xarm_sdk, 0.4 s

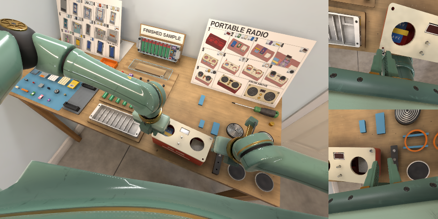R 316 -154 104, 36 8 -93, -7 -99 -11, 21. L 333 92 105, 0 -1 -100, -30 -95 1, 8. Base. Camera 109 12 638, 52 9 -85, 17 -99 0
right.set_servo_cartesian([316.0, -153.8, 103.9, -173.2, -20.4, -6.5])
right.set_gripper_position(159)
left.set_servo_cartesian([333.4, 91.8, 104.9, 179.6, -0.1, -17.6])
left.set_gripper_position(60)
base.move(0.0, 0.0, 0.0)

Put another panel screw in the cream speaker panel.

right.set_servo_cartesian([313.7, -169.7, 81.1, -177.5, -5.0, -11.6])
left.set_servo_cartesian([333.5, 91.8, 105.1, 179.6, -0.1, -17.6])
left.set_gripper_position(0)
base.move(0.0, -0.1, 0.0)
